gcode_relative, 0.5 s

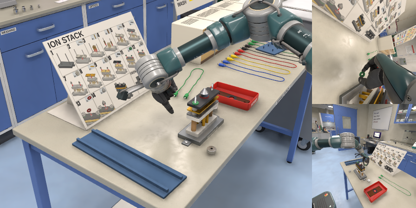R 550 -351 70, -37 -29 -88, 62 -79 1, 6, tips 15 32 124, 15 62 125, 7 44 69, -10 41 61, -21 40 55. Base. Camera 167 528 636, 38 -78 -50, -90 -44 0

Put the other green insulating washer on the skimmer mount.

G91 G1 X-8.9 Y-6.6 Z77.7 A14.9 B-18.1 C0.9 S0.0
